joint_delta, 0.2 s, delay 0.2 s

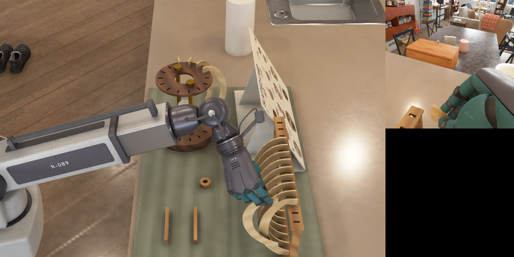R joints 15 107 102 -38 -79 99, 669 -279 1220, 50 -14 -86, -26 -97 0, 0, tips 16 41 121, 23 58 122, 7 53 123, -8 29 64, -17 31 56. Torso joints 709. Base. Camera 277 -1150 2233, 19 74 -65, 97 -26 -1

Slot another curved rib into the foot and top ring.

R499504486498500485500t500514494i499495498m498490495r500500499l500500500
